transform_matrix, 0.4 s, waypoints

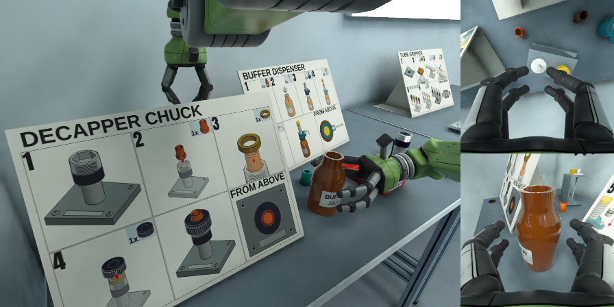R 371 -187 70, 45 87 -20, 89 -46 0, 105, tips 18 -60 147, 18 61 147, -18 61 147, -18 -61 147. L 670 3 202, 0 0 -100, 29 96 0, 27, tips 18 22 146, 18 -21 146, -18 -21 146, -18 21 146. Base. Camera 95 292 402, 71 -52 -46, -58 -82 3
right matrix: 0.095 0.889 0.447 0.371 0.180 -0.457 0.871 -0.187 0.979 -0.002 -0.204 0.070; gripper: 0.105; thumb: 0.018 -0.060 0.147; index: 0.018 0.061 0.147; middle: -0.018 0.061 0.147; ring: -0.018 -0.061 0.147
left matrix: -0.957 0.290 -0.002 0.670 0.290 0.957 0.004 0.003 0.003 0.003 -1.000 0.202; gripper: 0.027; thumb: 0.018 0.022 0.146; index: 0.018 -0.021 0.146; middle: -0.018 -0.021 0.146; ring: -0.018 0.021 0.146
base: 0.000 0.000 0.000

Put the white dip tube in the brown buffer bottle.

right matrix: 0.095 0.889 0.447 0.371 0.180 -0.457 0.871 -0.186 0.979 -0.002 -0.203 0.070
left matrix: -0.734 0.679 -0.002 0.674 0.679 0.734 0.005 -0.004 0.005 0.003 -1.000 0.182; gripper: 0.028; thumb: 0.018 0.023 0.147; index: 0.018 -0.022 0.147; middle: -0.018 -0.022 0.147; ring: -0.018 0.022 0.147
